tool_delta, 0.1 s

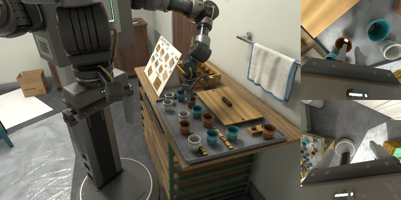R -108 287 347, 0 100 0, -70 0 -72, 110. L 175 637 1017, 5 99 9, -51 10 -85, 25. Base. Camera 718, -3 53 85, 100 7 0

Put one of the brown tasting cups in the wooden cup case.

R500500500 L500500508500501500495 B500500500
